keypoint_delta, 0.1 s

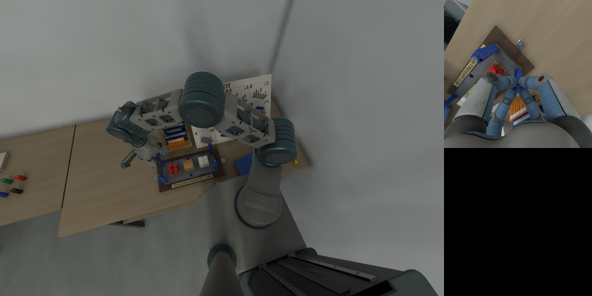R -288 673 311, 5 100 4, -28 -3 96, 11, tips 0 -15 156, 15 0 157, 0 15 157, -15 0 156. Base. Head -17 62. Camera 785, 0 88 47, 100 0 0

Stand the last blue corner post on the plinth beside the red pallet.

R500500500502501495498501506t500496499i504500499m500504499r496500499 B500500500
